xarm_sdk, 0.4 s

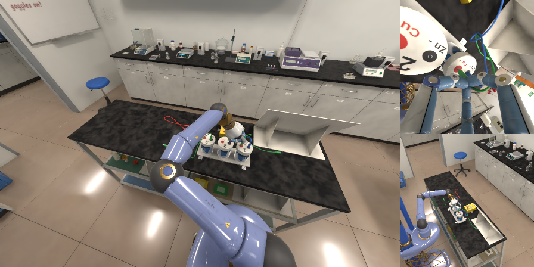R 516 72 154, 18 -57 -80, 17 -79 59, 0, tips 0 -6 131, 9 4 133, -9 4 133. Base. Head 15 47. Camera 17 172 702, 66 17 -73, 26 -97 0
arm.set_servo_cartesian([516.1, 72.3, 154.2, 143.6, -2.9, 14.0])
arm.set_gripper_position(3)
arm.move_thumb(0.0, -5.9, 131.1)
arm.move_index(8.7, 3.5, 132.8)
arm.move_middle(-8.6, 3.6, 133.0)
base.move(0.0, 0.0, 0.0)
head.move(14.9, 47.0)

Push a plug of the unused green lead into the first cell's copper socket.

arm.set_servo_cartesian([516.0, 72.0, 152.0, 157.3, -2.1, 13.4])
arm.set_gripper_position(0)
arm.move_thumb(0.0, -0.1, 127.1)
arm.move_index(-4.3, -2.4, 122.9)
arm.move_middle(4.4, -2.4, 123.0)
base.move(0.0, 0.1, 0.0)
head.move(14.8, 47.0)
